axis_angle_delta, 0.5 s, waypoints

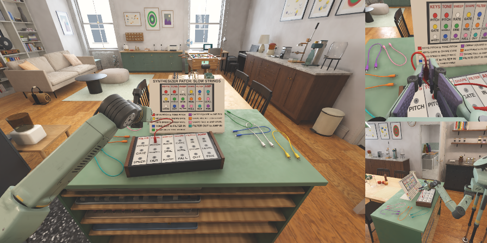R 801 133 188, 85 -8 -52, -10 -100 0, 11. Base. Head -1 31. Camera 246 -2 490, 86 -2 -51, -2 -100 0

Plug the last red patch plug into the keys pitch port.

position: -1.2 3.1 -7.0; rotation: -0.07 -0.98 0.19 4.3; gripper: 0.0
